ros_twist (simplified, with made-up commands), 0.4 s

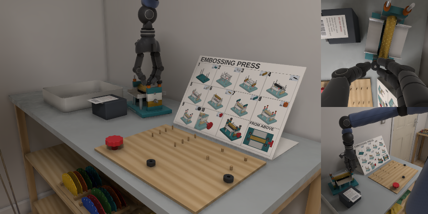R 758 -42 161, 0 0 -100, 100 -3 0, 14, tips 0 -20 177, 15 16 178, -15 17 178. Base. Camera 107 -975 389, 58 76 -29, 79 -61 0

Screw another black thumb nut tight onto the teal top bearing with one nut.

twist: {linear: {x: 0.001, y: -0.004, z: 0.013}, angular: {x: 0.00, y: 0.01, z: 1.51}}
gripper: {position: 0.022}
thumb: {thumb_x: 0.000, thumb_y: -0.011, thumb_z: 0.001}
index: {index_x: 0.000, index_y: 0.015, index_z: 0.001}
middle: {middle_x: 0.000, middle_y: 0.014, middle_z: 0.001}
cmd_vel: {linear: {x: 0.000, y: 0.000}, angular: {z: 0.000}}
